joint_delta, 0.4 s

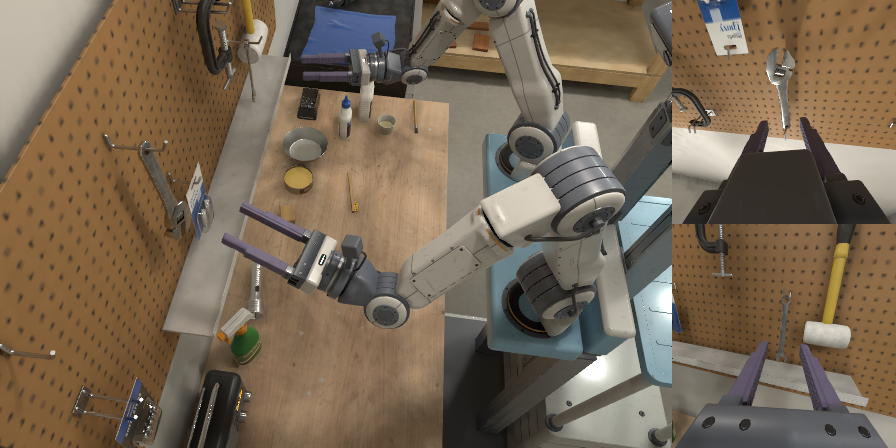R joints 26 26 132 -40 -75 -166, 803 -270 547, 97 22 4, 22 -98 0, 46. L joints 24 12 124 142 72 26, 810 269 710, 93 -22 29, 23 97 0, 46. Torso joints 992. Camera 633 657 1341, 5 -54 -84, -99 -13 2

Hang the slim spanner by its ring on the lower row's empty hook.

R506497509494493498500
